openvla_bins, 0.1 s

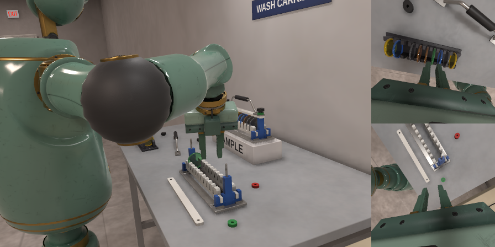R 60 68 664, 7 85 53, 100 -8 -1, 26. L -211 -10 1399, 8 97 24, 34 20 -92, 14. Base. Camera 434, -8 -97 -24

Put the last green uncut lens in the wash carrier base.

128 128 128 128 128 128 60 129 136 130 128 126 128 32 128 128 128
